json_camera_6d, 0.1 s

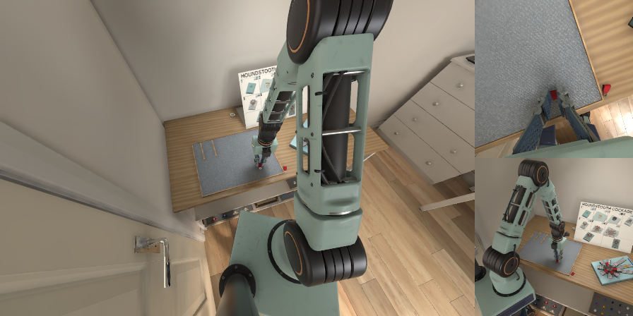R 112 21 790, 0 52 86, 99 -12 7, 15. Base. Camera 731, 0 -52 -86
{"arm": {"position": [0.112, 0.021, 0.790], "rotation": [-0.144, -0.846, 0.513, 0.990, -0.123, 0.075], "gripper": 0.015}, "base": [0.000, 0.000, 0.000]}

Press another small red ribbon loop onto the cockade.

{"arm": {"position": [0.112, 0.015, 0.780], "rotation": [-0.144, -0.846, 0.514, 0.990, -0.123, 0.075], "gripper": 0.000}, "base": [0.000, 0.000, 0.000]}
